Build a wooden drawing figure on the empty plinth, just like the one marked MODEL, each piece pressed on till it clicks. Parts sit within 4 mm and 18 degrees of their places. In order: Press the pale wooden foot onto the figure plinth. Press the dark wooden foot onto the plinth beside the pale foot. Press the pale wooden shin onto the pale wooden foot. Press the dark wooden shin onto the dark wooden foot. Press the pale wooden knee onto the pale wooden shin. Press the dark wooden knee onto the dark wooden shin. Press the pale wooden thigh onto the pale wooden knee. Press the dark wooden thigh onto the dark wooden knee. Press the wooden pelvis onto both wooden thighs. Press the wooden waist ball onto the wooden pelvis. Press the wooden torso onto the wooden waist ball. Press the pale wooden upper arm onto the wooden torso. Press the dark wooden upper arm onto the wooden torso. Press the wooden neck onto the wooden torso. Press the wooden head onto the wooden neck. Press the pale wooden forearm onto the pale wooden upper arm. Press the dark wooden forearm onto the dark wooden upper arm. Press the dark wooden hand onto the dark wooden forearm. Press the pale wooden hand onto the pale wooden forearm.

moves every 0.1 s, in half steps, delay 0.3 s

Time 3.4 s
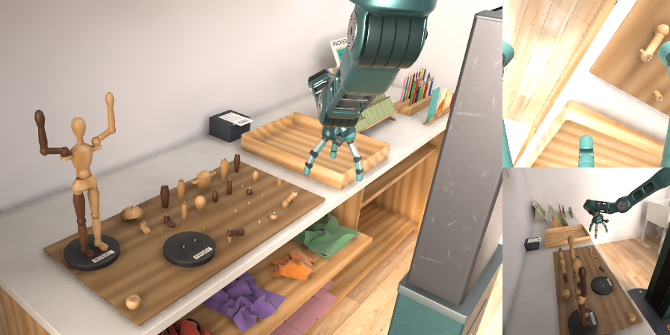C527 R573659567500600500422500562148t500416653i573542653m427542653e560594513

hold
R490500502500496500500t500506500i495497500m505497500
R476502506500492500500t500512500i490494500m510494500
R455508511500484500500t500511500i490494500m510494500
R431520514500474500500t500509500i491495500m509495500
R407530514500462500500t500506500i491495500m509495500
R392536511501452499500t500505500i491495500m509495500
R381536504503444500500t500505500i491495500m509495500
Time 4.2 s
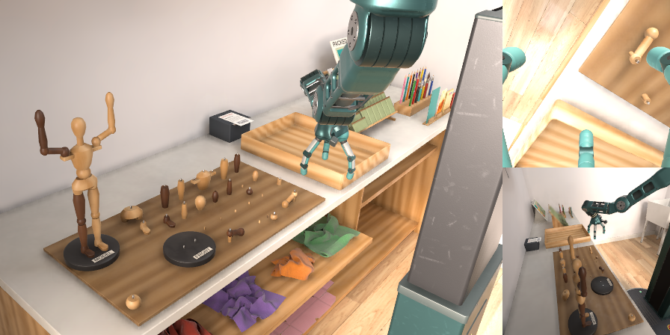C527 R567660569500600500417500555128t500428653i562536653m438536653e557593513

R376536495501438501500t500507500i491495500m509495500
R376530483501434501500t500508500i491495500m509495500
R377524473503430500500t500508500i490494500m510494500
R383518460503428500500t500508500i490494500m510494500
R386512447501426501500t500508500i490494500m510494500
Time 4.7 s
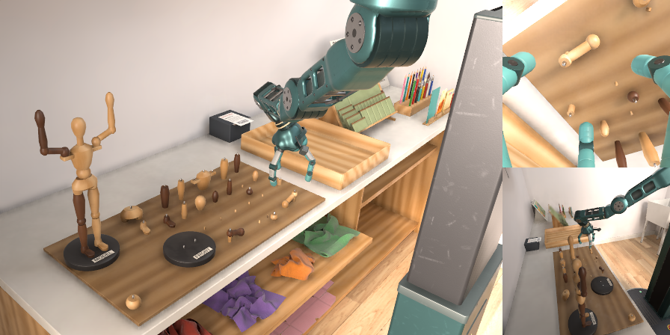C527 R537670570500600500400500509101t500437653i549528653m451528653e541590513

R391504436501426501500t500508500i489494500m511494500
R396496427501426501500t500509500i489494500m511494500
R402488418500426500500t500512500i489494500m511494500
R408484413499428499500t500512500i489493500m511493500
R412482409497430500500t500513500i495497500m505497500
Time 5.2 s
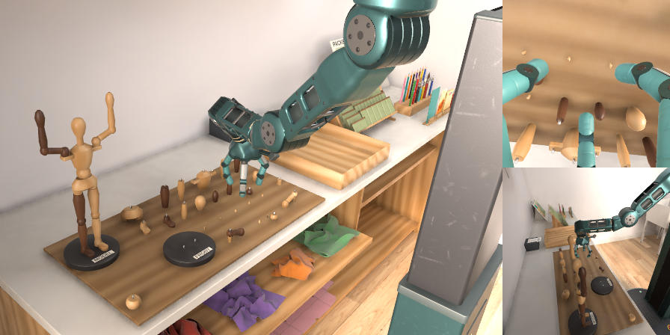C527 R506673557500600502416501445070t500450653i534520653m466520653e529602495

R416480407499432501500t500513499i494497499m506497499
R420478403499436501500t500513499
R423478403499440499500t500506498i489494496m511494496
R432480408499450499500t500501500i499499500m501499500
R441482419499460501500t500502500i498499500m502499500
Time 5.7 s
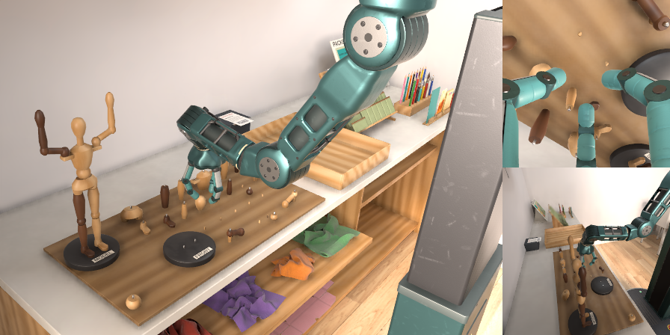C527 R480667530500600501472501404036t500472652i522513652m478513652e528614473

R458488436499472501500t500510497i491495496m509495496
R472496456499482501500t500501501i502501501m498501501
R484500475497490500500t500499501
R492502491i507504503m493504503
hold
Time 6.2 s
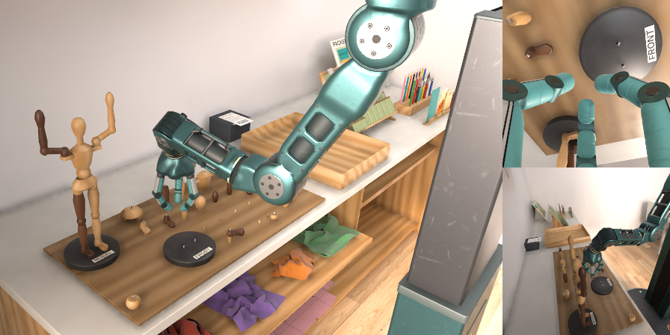C527 R467663512500600501504501400019t500480650i514508650m486508650e526615465

hold
hold
B500500498
B500500492
B500500483
B500500474
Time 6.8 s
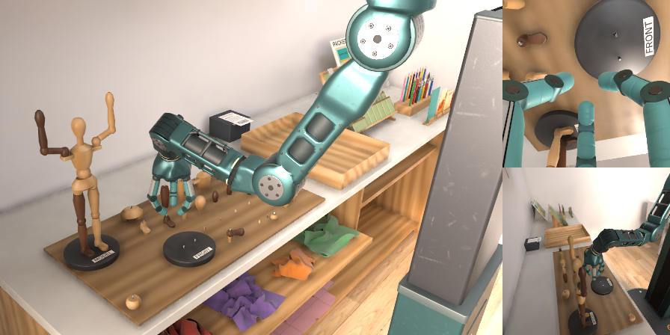C527 R466664510500600500507500400030t500476652i520512653m480512653e526615464

R502500501 B500500466
B500500458
R502500501 B500500450
R502500501 B500500444
B500500438
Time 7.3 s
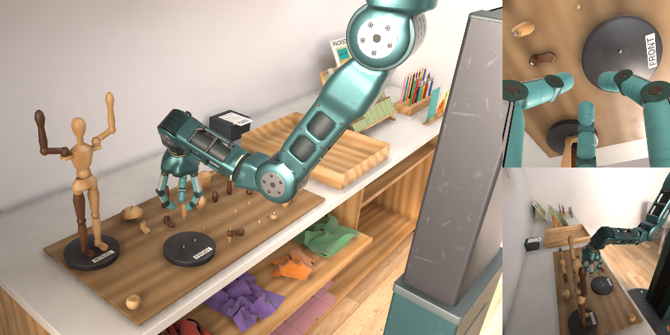C527 R471664517500600500500500400030t500476652i520512653m480512653e528615467

B500500432
R502498501 B500500427
B500500423
B500500420
B500500417
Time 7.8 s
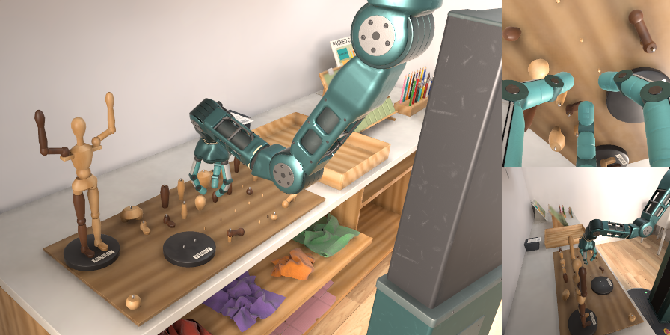C527 R494664540500600500476500403030t500476652i520512653m480512653e538615479

B500500415
B500500414
B500500415
B500500416
R500500500 B500500417
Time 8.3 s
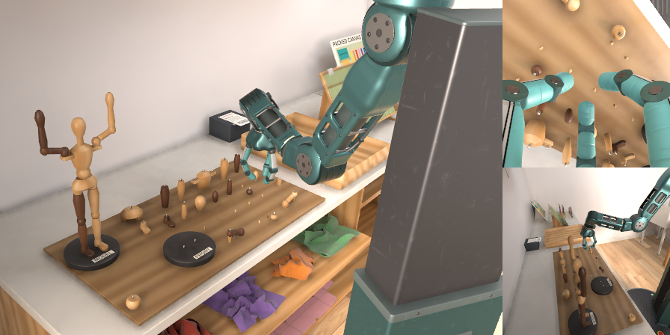C527 R529664560500600500449500414030t500476652i520512653m480512653e554615488

B500500420
B500500424
B500500428
B500500433
B500500440
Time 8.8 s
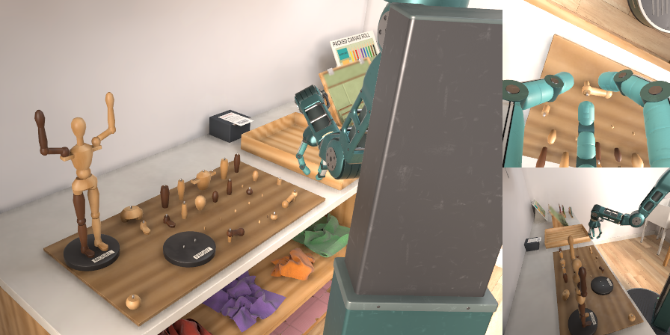C527 R565664568500600500427500431030t500476652i520512653m480512653e567615492

B500500446
B500500453
R498500501 B500500460
B500500468
B500500476
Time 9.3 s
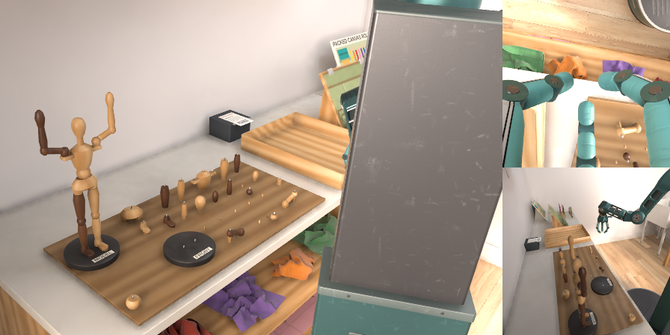C527 R597664567500600500413500451030t500476652i520512653m480512653e581615493

R497500499 B500500485
hold
B508500499
R498500501 B522500501
B538500501
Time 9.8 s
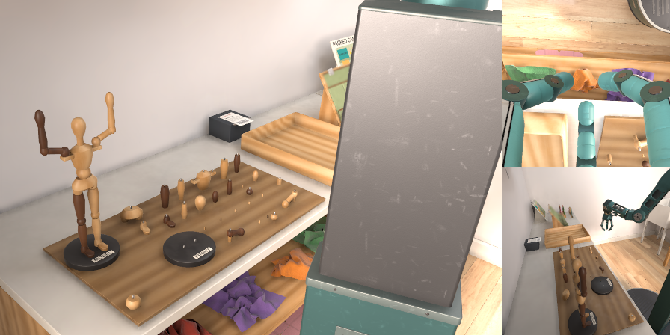C527 R611664564500600500408500460030t500476652i520512653m480512653e587615492

B549500501
B554500500
B553500500
B545500500
B532500500
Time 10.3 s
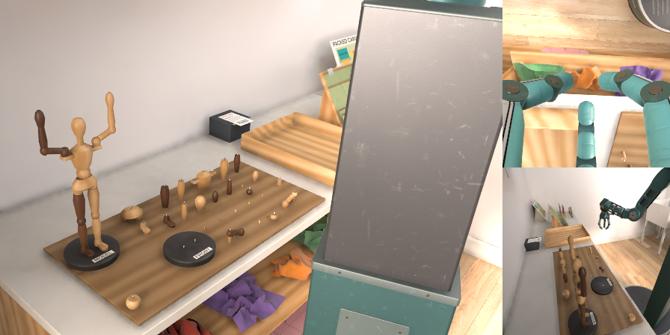C527 R616664579500600500408500460030t500476652i520512653m480512653e593615510

B516500501
B504500504
B499500510
B499500519
B500500529
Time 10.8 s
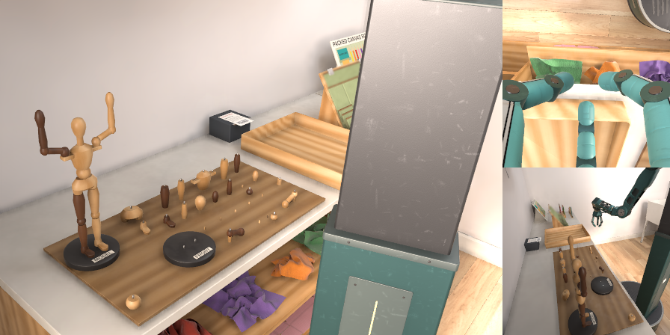C527 R622664597500600499408499460031t500476652i520512653m480512653e598615524

B500500537
R497502504 B500500545
B500500553
B500500560
B500500565
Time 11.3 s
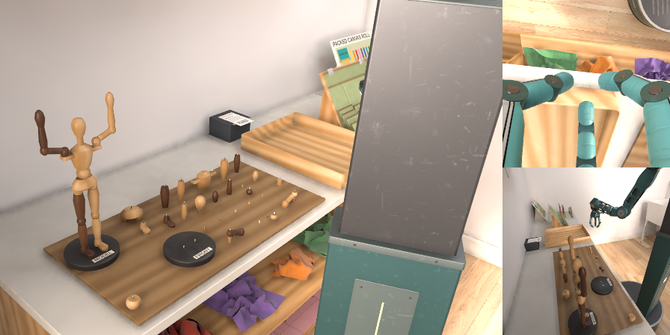C527 R609664598500600500412500452031t500476652i520512653m480512653e591615525

B500500570
R501500502500498500500 B500500576
B500500580
B500500582
R498500498 B500500583
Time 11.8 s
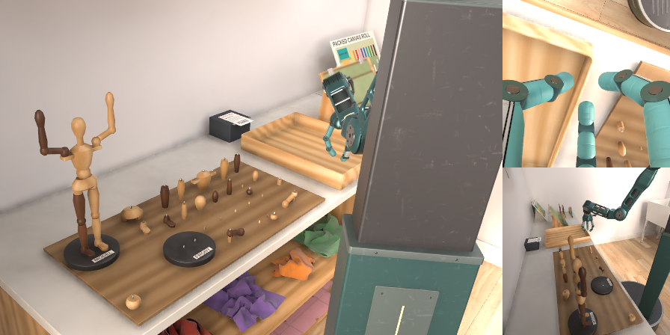C527 R577664600500600500426500433031t500476652i520512653m480512653e577615524

B500500585
B500500585
B500500584
B500500582
B500500580
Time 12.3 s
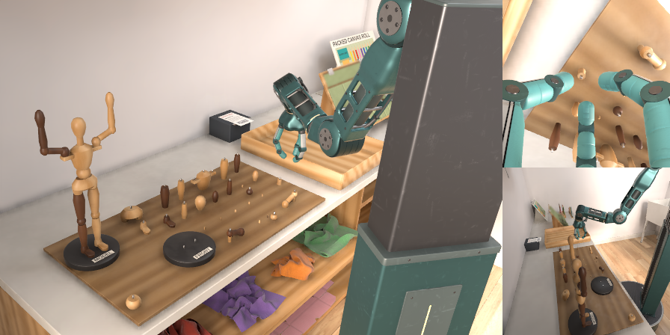C527 R541664592500600500448500415031t500476652i520512653m480512653e564615520

B500500575
B500500570
R502500501 B500500565
B500500559
B500500552
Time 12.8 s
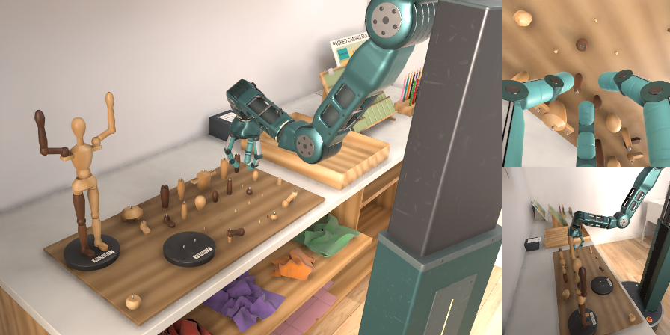C527 R507664573500600500475500403031t500476652i520512653m480512653e549615510

B500500544
R502500501 B500500537
B500500528
B500500519
B500500510
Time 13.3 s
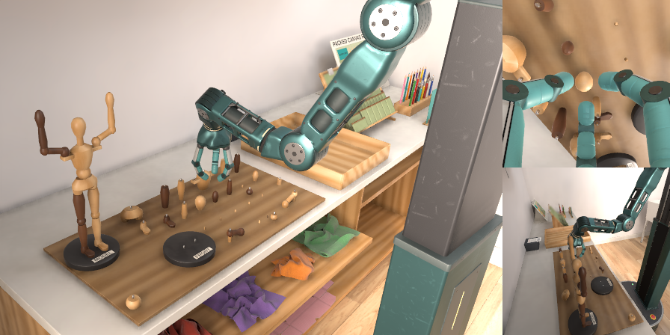C527 R486664554500600500496500400031t500476652i520512653m480512653e541615502

R502500501500502500500
hold
hold
hold
hold
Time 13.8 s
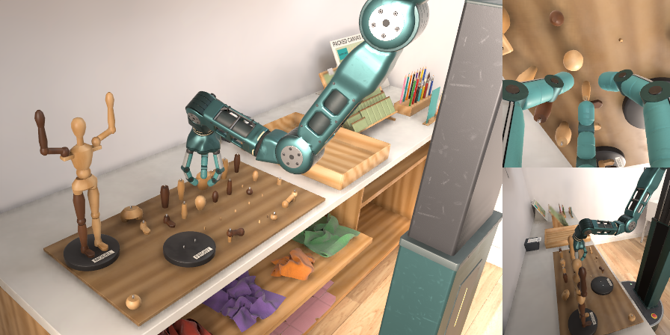C527 R481664548500600500502500400031t500476652i520512653m480512653e539615499

R500480500
R500464500
R500472500
hold
hold
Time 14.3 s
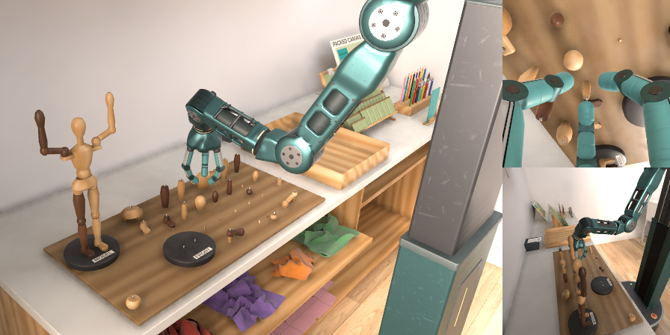C527 R482660548500600500501500400031t500476652i520512653m480512653e538615499

R500500500
hold
R500510500e500510500
R500526500e500526500
R500542500e500540500
R498550499e501544498
R500552500e501544498
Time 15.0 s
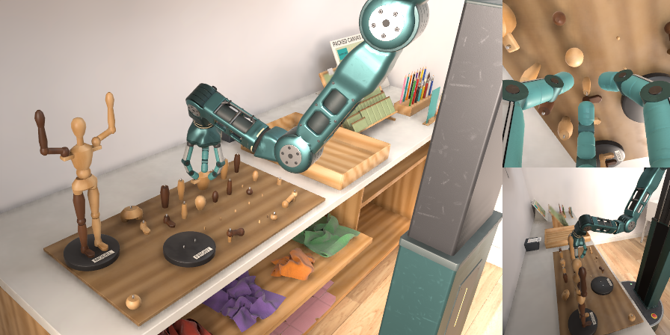C527 R482660548500600500501500400031t500476652i520512653m480512653e538615499

R500548500e501544498
R500540500e500544500
R500526500e497540500
R500510500
hold
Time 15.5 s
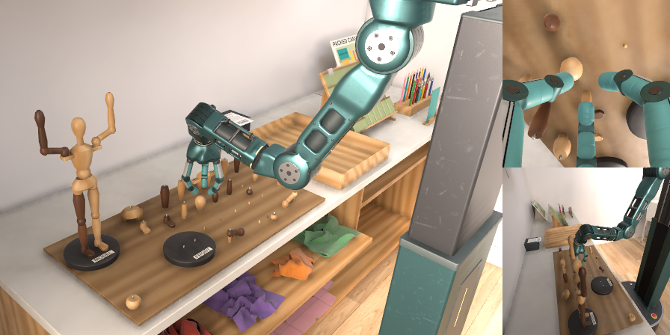C527 R482672548500600500501500400031t500476652i520512653m480512653e538626499

hold
hold
hold
R488488493500498500500
R472476481500496500500
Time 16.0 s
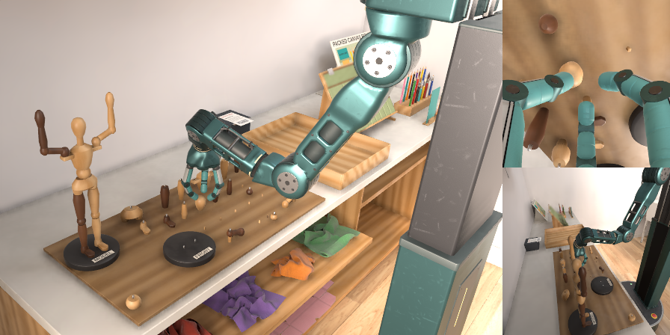C527 R482675548500600500501500400031t500476652i520512653m480512653e538631499

R443474463500494500500
R420482447500490500500
R400492437500488500500
R392504433500486500500
R395518440500484500500
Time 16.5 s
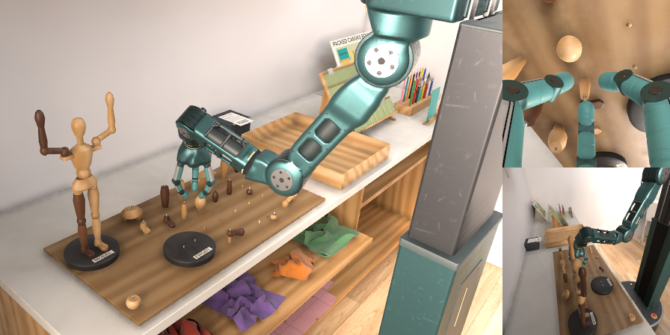C527 R473671542500600500504500400031t500476652i520512653m480512653e534630498

R404528450499486502500
R432534467499490502500
R458534482
R482524494500498503500
hold
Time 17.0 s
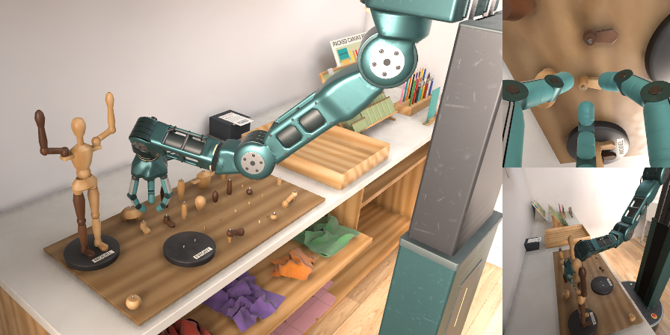C527 R447675527501600500517500401031t500476652i520512653m480512653e515618495

hold
hold
R500518500
R500536500500502500500
R503540500
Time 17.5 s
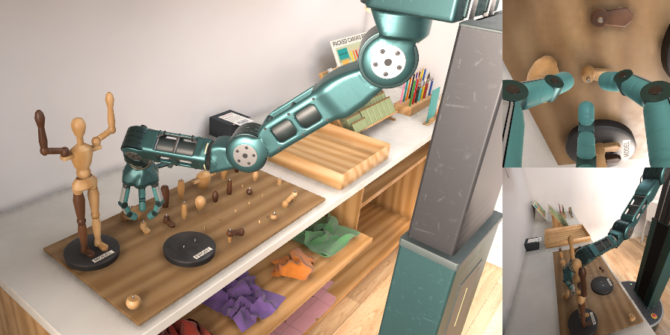C527 R443679526500600500519500402031t500476652i520512653m480512653e511613494

R503532500500502500500t500502500i497499500m503498500
R502520501t500504500i496497500m505497500
R500508500t500504500i495497500
R500502500t500504500i495497500m505497500
Rt500504500i495497500m505497500
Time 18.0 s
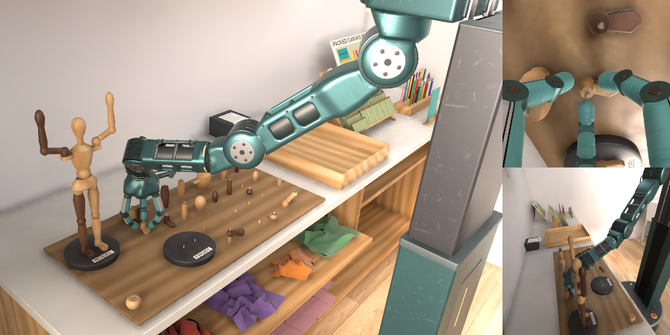C527 R444687526500600500517500402028t500477652i519511653m481511653e509611494

Rt500504501i495497500m505497500
Rt500504500i500500499m500500499
Ri500500499
R500498500t500506497i490494495m511494495
R500482500t500511494i482489490m519489490
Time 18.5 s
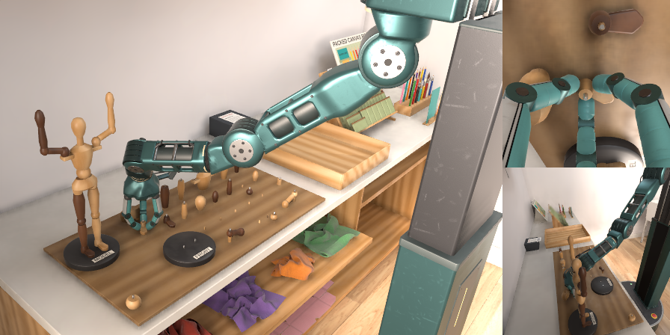C527 R444687526500600500517500402016t500483653i514508654m486508654e509611494

R504464498500496500500t500516491i476487485m524486485
R519452489500488500500i478488486
R535446482500480500500
R556450470500472500500t500514492
R571458462500464500500
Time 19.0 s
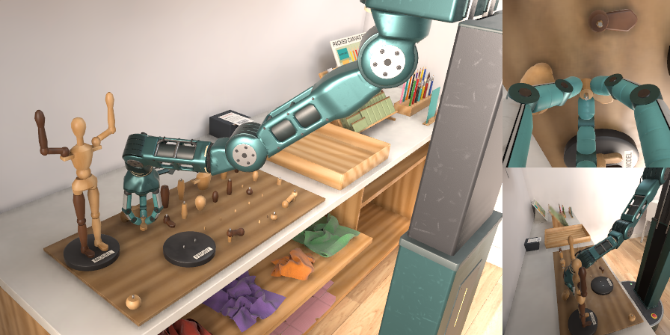C527 R445681525500600500521500402011t500486651i512507652m488507652e513616493

R586472456500458500500
R598490450500452497500
R602508448500452497500
R589524455498460499500
R566534468498472499500
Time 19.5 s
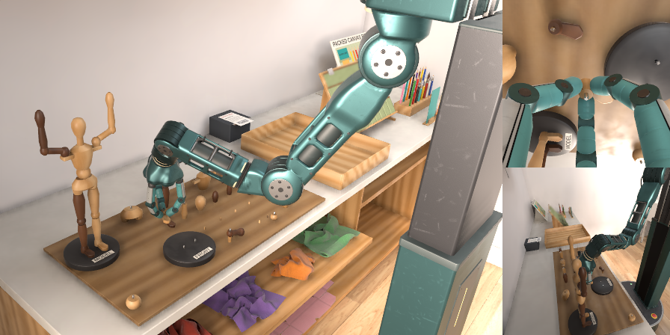C527 R464672515499600500552501415011t500486651i512507652m488507652e536633487

R539538480498482499500
R517530491498490499500
R505518497
hold
R500500500
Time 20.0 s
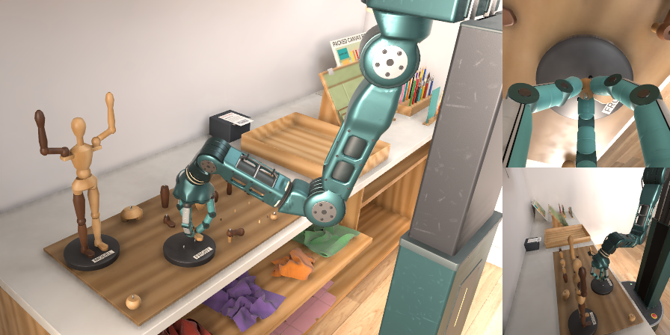C527 R479678507500600500570500429011t500486651i512507652m488507652e554639483

hold
R503498500i479489487
R504498498500496500500
R504500498500494500500i479489487
R501504498i479489487
R500508500i479489487m522488485
